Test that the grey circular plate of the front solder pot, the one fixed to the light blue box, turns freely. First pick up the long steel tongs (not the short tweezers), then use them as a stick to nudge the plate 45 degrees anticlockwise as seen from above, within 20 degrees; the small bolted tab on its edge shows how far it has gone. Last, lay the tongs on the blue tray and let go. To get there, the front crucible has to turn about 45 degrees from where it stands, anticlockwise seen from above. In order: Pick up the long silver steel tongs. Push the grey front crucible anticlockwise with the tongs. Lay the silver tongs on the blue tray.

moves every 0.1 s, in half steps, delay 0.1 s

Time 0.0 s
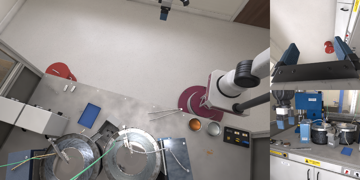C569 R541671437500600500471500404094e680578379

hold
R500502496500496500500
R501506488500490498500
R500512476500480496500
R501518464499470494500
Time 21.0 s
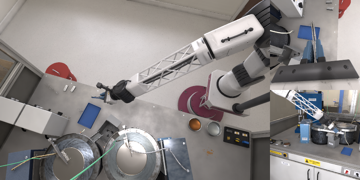C569 R443720322423564503504500600009e612607352

R441560489499462514500
R442564477499460508500
R443564467498460504500
R442566461500460502500
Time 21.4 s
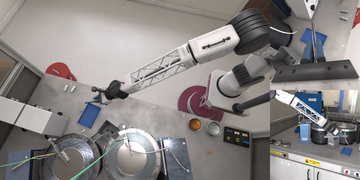C569 R431732318421558481477500597009e601622353

R442564459500460502500
R442564457500462500500
R442562453500462498500
R439564447500460498500
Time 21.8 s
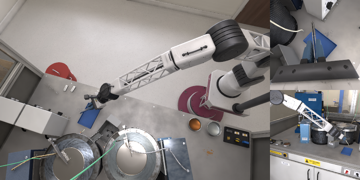C569 R418745308429558460451499587009e584633352

R439564447500460500500
R441564449500462500500
R444568455500464500500e425594493
R448580462500466500500
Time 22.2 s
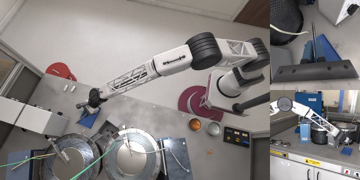C569 R408756299441558444431499573009e571645350

R466584475498474500500
R483582489498486500500
R494564499500494500500
R498546500
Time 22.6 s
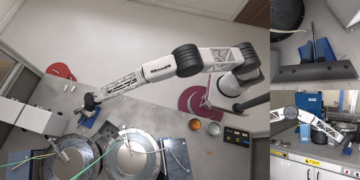C569 R402775295451558435420500561009e558665349

R498520500
hold
R500504500
hold
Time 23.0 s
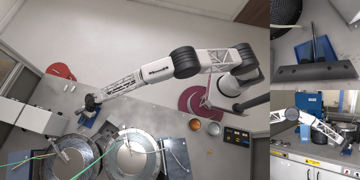C569 R401777295451558435420500560009e557666349

R500502500
R500502500498500500540
R500502500498500500540
R500502500500500502540
R500502500500500502540
R500502500498500500540
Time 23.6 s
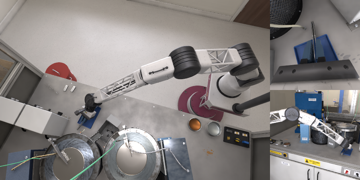C569 R401777295451559435420500560009e557667349

R500502500498500500540
R500502500500500500530
hold
hold
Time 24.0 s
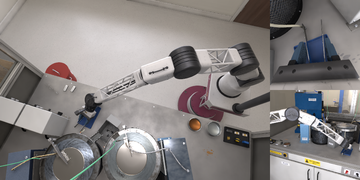C569 R401778295451559435420500560054e557667349

hold
R500496500
R500482500
R502462504500500500505
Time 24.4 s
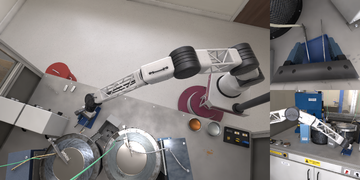C569 R401777295451559435420500560065e557666349

R503438508504500498500
R505420512508500495511
R510408517513500491500
R514408521519500486509
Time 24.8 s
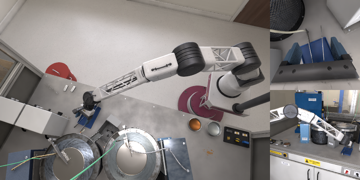C569 R402766296452561437420499560081e560659350

R516412519519500484500
R514424517517500486503
R511446513513500489500
R507464509509500493500
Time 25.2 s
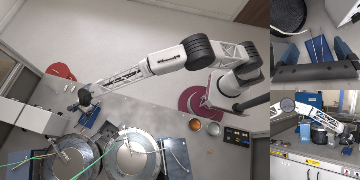C569 R405748300458573445420500560093e566646350

hold
hold
R500500500
hold
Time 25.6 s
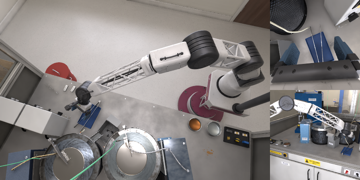C569 R406743301461576448420500560093e567643350

hold
hold
hold
hold
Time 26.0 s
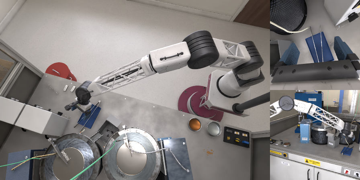C569 R406743301461576448420500560093e567643350

hold
hold
hold
hold
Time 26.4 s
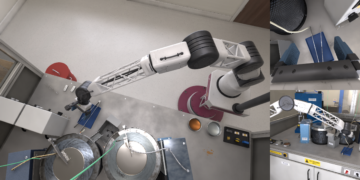C569 R406743301461576448420500560093e567643350

hold
hold
hold
hold
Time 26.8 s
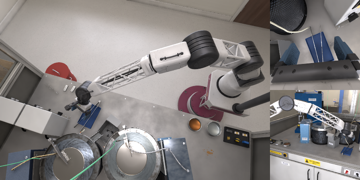C569 R406743301461576448420500560093e567643350

done
